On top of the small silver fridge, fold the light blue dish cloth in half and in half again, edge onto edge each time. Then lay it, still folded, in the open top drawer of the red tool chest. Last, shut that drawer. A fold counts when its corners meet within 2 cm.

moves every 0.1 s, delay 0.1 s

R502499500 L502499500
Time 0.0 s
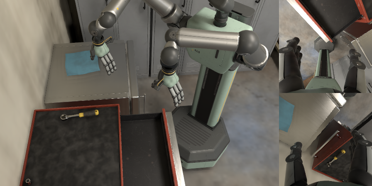C551 R440766523500600500576500435126t500425645i523574647m500574647r477574647e486684584 L522752459500600500424500565126t500576645i523426647m500426647r477426647e597682466

Ri500503499r500503499
Ri500511495r500511495
Ri500517491r500517491
Ri500521487r500521487
Ri500517489r500517489
Ri500512492r500512492
Ri500508494r500508494
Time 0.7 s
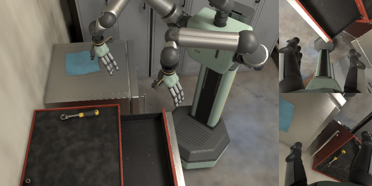C551 R440766523500600500576500435126t500424645i523597634m500574647r477597634e486684584 L522752459500600500424500565126t500576645i523426647m500426647r477426647e597682466

hold
hold
R502501501 L502502501
R502507501e499509497 L502508501e498510500
R501515500e499518496 L502516500e498518501
R501523500e499523497 L502523500e498523499
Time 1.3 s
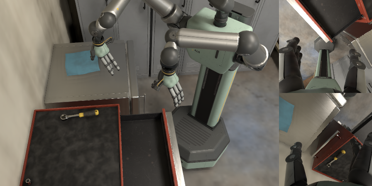C551 R440769523500600500576500435126t500424645i523603629m500574647r477603629e486688584 L522755459500600500424500565126t500576645i523426647m500426647r477426647e597686466

R501525500e498523498 L501525500e498524497
R502522500e498522498 L502522500e498523499
R502518500e499521497 L502519501e498521501
R502517500e500520497 L502518501e498521501
R502518500e500521497 L502519501e498521501
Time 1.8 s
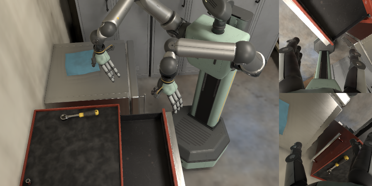C551 R440781523500600500576500435126t500424645i523603629m500574647r477603629e485699585 L522767459500600500424500565126t500576645i523426647m500426647r477426647e597697465

R502518500e500521497 L502518500e498521501
R502513500e501519496 L502514500e497519504
R502506500e502512496 L502507500e497512504
hold
hold
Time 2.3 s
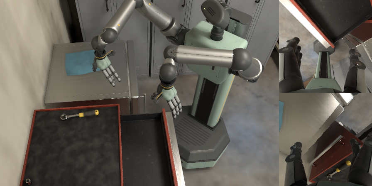C551 R440789523501600500576500435126t500424645i523603629m500574647r477603629e486706584 L522775459500600500424500565126t500576645i523426647m500426647r477426647e597705466

hold
hold
R499501509500502500500t500501500m500499500 L501500500
R497503518500503500500t500504500m500496500
R495504526500504500500t500508500m500492500
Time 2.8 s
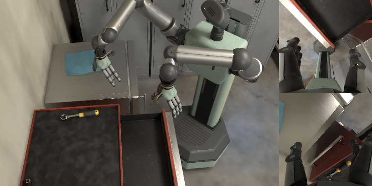C551 R440789524500600500575500434126t500425645i523603629m500573647r477603629e486706585 L522775459500600500424500565126t500576645i523426647m500426647r477426647e597705466

R494505530500505500500t500510500m500490500
R493506531500505501500t500511500m500490500
R493506531500506501500t500509500m500490500
R494506532500506500500t500507499m500489499
R494506532500505500500t500506499m500489499
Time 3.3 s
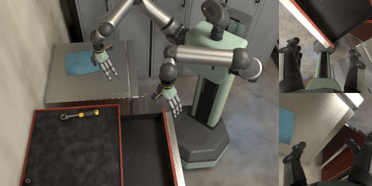C551 R436792540500600500569500428104t500438646i523603629m500560647r477603629e484709598 L522774459500600500424500565126t500576645i523426647m500426647r477426647e597705466

R493505532501505500500t500506500m500489500e503501515
R493505532501506500500t500507500m500490500e505499513
R494505532500506500500t500508500m500489500e503503516
R494506532500506500500t500509500m500488500e501506517
R493506533501505501500t500509500m500488500e504501512
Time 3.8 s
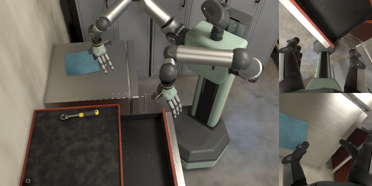C551 R431796559501600500560499420077t500447645i523603629m500542646r477603629e486712612 L522775459500600500424500565126t500576645i523426647m500426647r477426647e597705466

R492506532501505501500t500509500m500488500e505499510
R493505532500506500500t500509500m500488500e503502512
R494506532500506500500t500509500m500488500
R493506532500506501500t500509500m500489500
R493506532500506501500t500510500m500495500
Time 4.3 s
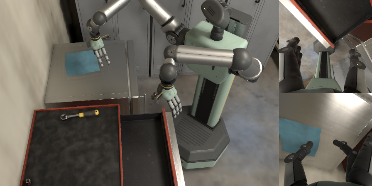C551 R426800577500600500551500414048t500459645i523603629m500525647r477603629e488714620 L522774459500600500424500565126t500576645i523426647m500426647r477426647e597705466

R493505532501505500500t500511500m500496500e502504508
R494506533501505500500t500512499e504498502
R493505532501506500500t500512499e503499503
R494505532500506500500t500503499m500495499e500504506
R493506532500505500500t500509497i500498502m500484494r500498502
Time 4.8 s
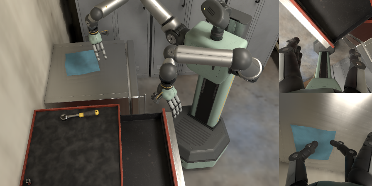C551 R421804595500600500542500409028t500474645i523603629m500519647r477603629e490715625 L522774459500600500424500565126t500576645i523426647m500426647r477426647e597705466

R493506532500505501500t500502500i500500499m500501500r500500499
R493506532500506501500t500503501
R494505532501506500500t500502501i500501499m500509503r500501499
R494506532501506500500t500505498i500501499m500492497r500501499
R493506532500505500500t500501500i500503497m500501500r500503497
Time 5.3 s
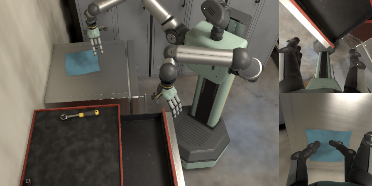C551 R417807611500600500533500406023t500477645i523599632m500518646r477599632e490718629 L522774459500600500424500565126t500576645i523426647m500426647r477426647e597705466

R493507531500505501500t500502500m500497500
R494510529501505501500t500499501i500504496m500506502r500504496
R496514523501504500500t500500501
R497517516500503500500i500504496r500504496
R499518507
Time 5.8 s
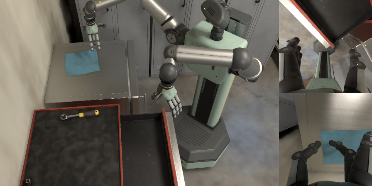C551 R412814627500600500523500403021t500479645i523599633m500518646r477599633e487724632 L522774459500600500424500565126t500576645i523426647m500426647r477426647e597705466

R501516502
R502509500
Ri500504496r500504496
hold
hold
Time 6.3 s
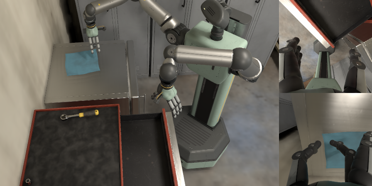C551 R412820628500600500523500403022t500479645i523598633m500519646r477598633e486727633 L522774459500600500424500565126t500576645i523426647m500426647r477426647e597705466

hold
R502498500i500504496r500504496
R503497500
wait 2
Ri500504496r500506494
hold
R501501501r500504496
R496512502r500504496
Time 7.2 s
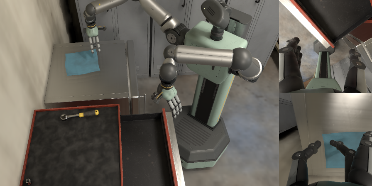C551 R412820628500600500523500403022t500479645i523598633m500519646r477599633e487726633 L522774459500600500424500565126t500576645i523426647m500426647r477426647e597705466

R492523504i500504496
R493526503r500504496
R496521502
R500511501
R502504500i500504496
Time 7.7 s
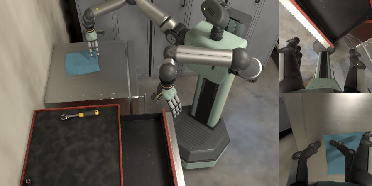C551 R409831630500600500523500403022t500479645i523597634m500519646r477598633e482734633 L521775459500600500424500565126t500576645i523426647m500426647r477426647e597705466

R502501500r500504496
R502501500
hold
R502502500i500504497
Rr500506494
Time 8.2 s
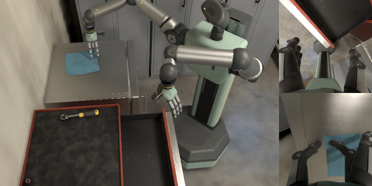C551 R409831630500600500523500403022t500479645i523597634m500519646r477598633e482734633 L522774459500600500424500565126t500576645i523426647m500426647r477426647e597705466

hold
Ri500504496r500504496
Rr500504496
Rt500501500m500499501
R502502498t500505500m500496500r500504496
R502501497
R503501497t500505500m500496500
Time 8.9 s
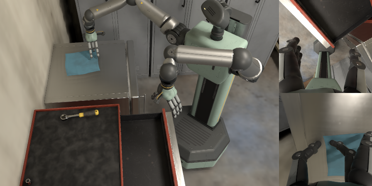C551 R409831629500600500523500403020t500480645i523598633m500518646r477598633e482734633 L522774459500600500424500565126t500576645i523426647m500426647r477426647e597705466

R503501496t500505500m500496500
R503501496t500505500m500496500
R503501496t500505500m500496500
R503501496t500505500m500496500
Rt500505500m500496500
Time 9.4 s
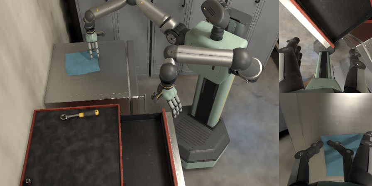C551 R409831628500600500523500403008t500486645i523598633m500511646r477598633e482734633 L522774459500600500424500565126t500576645i523426647m500426647r477426647e597705466

R502501498t500505500m500496501
Rt500505500m500496500
Rt500505500m500496500
Rt500505500m500495500
Rt500505500
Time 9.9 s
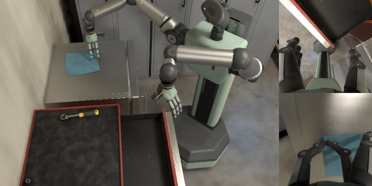C551 R409831627500600500523500403000t500492645i523598633m500506647r477598633e482734633 L522774459500600500424500565126t500576645i523426647m500426647r477426647e597705466

Rt500506500m500494500
R502501499t500506497i500504497m500492496r500504497
R504493494t500512494i500501499m500483491r500501499
R505482488t500518491i500497502m500475486r500497502
R507474480i500493505m500474486r500493505
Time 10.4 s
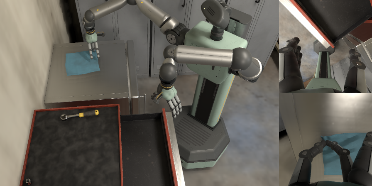C551 R410828624500600500523500403000t500494645i523599633m500506647r477598633e483731632 L521775459500600500424500565126t500576645i523426647m500426647r477426647e597705466

R509473473499500500500t500517491i500494505r500494505
R510478469i500493505r500493505
R509484467i500493504r500493504
R509489465499500499500i500494504r500494504
R510492464498500499500t500500499i500498501m500497498r500498501
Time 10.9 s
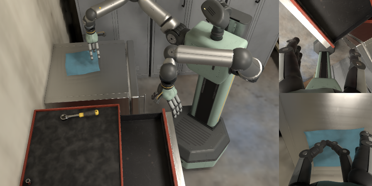C551 R414818607500600499523499403000t500495645i523588640m500506648r477588640e485725629 L522774459500600500424500565126t500576645i523426647m500426647r477426647e597705466

R511497464i500505497r500505497
R510502464t500502499i500508494m500495498r500509494
R510507464498500500500t500506497i500503498m500490495r500503498
R510509465t500504498i500499500m500494497r500500499
R510513466t500503498i500499501r500501499
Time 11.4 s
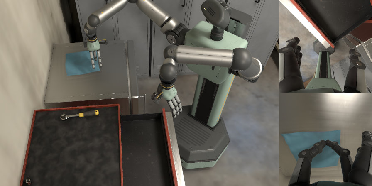C551 R419820587501600497523497403000t500493645i523593637m500506647r477592637e482726626 L522774459500600500424500565126t500576645i523426647m500426647r477426647e597705466

R509516470t500503498i500501500r500501499
R507517478i500501500m500493497r500501500
R505517485m500494497r500498501
R503510493499500500500i500502498r500497502
R502503498i500502498r500499500
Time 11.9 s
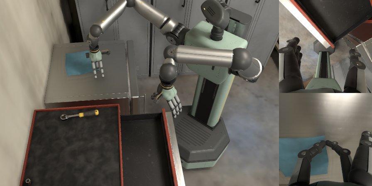C551 R422829577501600497523497403000t500493645i523593637m500506647r477593637e478729623 L522775459500600500424500565126t500576645i523426647m500426647r477426647e597705466

Ri500501499r500499500
Ri500498502
R501498501i500496502m500495498
R500491508501500500500t500499499i500499501m500499499r500502499
R498483518502500500500t500490500i500505496m500509500r500506496
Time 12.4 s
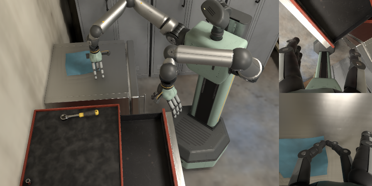C551 R422828577501600496523496403000t500493645i523592638m500506647r477591638e478730623 L522774459500600500424500565126t500576645i523426647m500426647r477426647e597705466

R495481529503499501500t500483500i500510492m500516500r500508494
R493485539t500484500i500508493m500516500r500509494
R491492544i500506495
R491497546501501500500m500505500r500505496e506499508
R491499545t500498500m500501500e504499506
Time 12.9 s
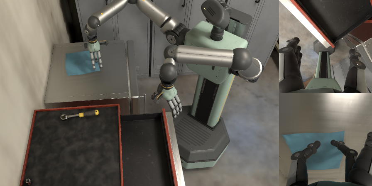C551 R417822598501600499523499403029t500476645i523603629m500523647r477602630e483727629 L522774459500600500424500565126t500576645i523426647m500426647r477426647e597705466

R491498545r500501499e503501505
R492500543e501503504
R492502541
R494504535t500501500m500499500
R496506528
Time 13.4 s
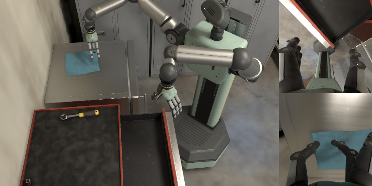C551 R411823621501600499523499403030t500475645i523603629m500523647r477603629e484729632 L522774459500600500424500565126t500576645i523426647m500426647r477426647e597705466

R498504516
hold
hold
hold
hold
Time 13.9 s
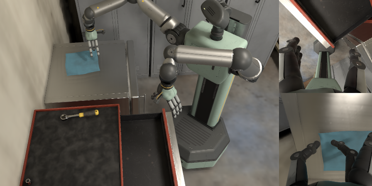C551 R411824625501600500523500403028t500476645i523603629m500522647r477603629e484730632 L522775459500600500424500565126t500576645i523426647m500426647r477426647e597705466

R503504498
R505510496
R505512496
R503511498
R502508500
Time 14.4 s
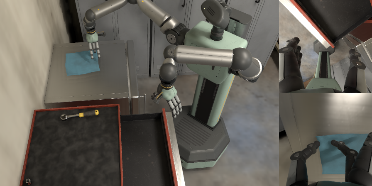C551 R411829623500600500523500403028t500476645i523603629m500522647r477603629e483732634 L522774459500600500424500565126t500576645i523426647m500426647r477426647e597705466

R502505500
R502502500
R502501500
R502502500
hold
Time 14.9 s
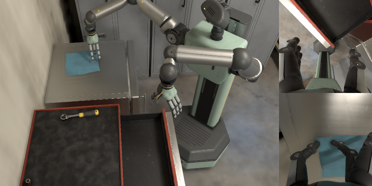C551 R412831623500600500523500403028t500476645i523603629m500522646r477603629e483733634 L522774459500600500424500565126t500576645i523426647m500426647r477426647e597705466

hold
Rm500499500
R502502500498500500500t500504500m500496500
R502503499497499500500
R502502497m500496500
R502502496498500499500t500504500m500496500
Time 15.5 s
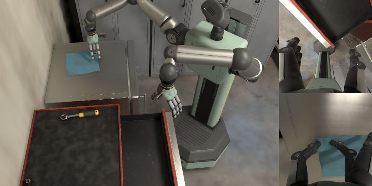C551 R412831623500600498523498403023t500479644i523603629m500519646r477603629e483733635 L522774459500600500424500565126t500576645i523426647m500426647r477426647e597705466

R502503496m500496500
R502503496t500503501m500496500
R503502496t500503501m500496500
R503502496t500503501m500496500
R503503496t500503501m500496501
